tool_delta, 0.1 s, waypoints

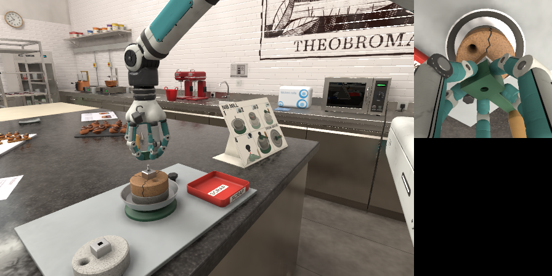R -167 220 639, -1 100 0, -62 0 78, 45, tips 0 -24 147, 25 -7 147, 18 29 148, -19 27 149, -25 -8 148. Camera 411, 0 27 96, 100 1 0

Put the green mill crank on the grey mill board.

R505480496499500530485t500521489i484498493m500492498r503484495l515501494
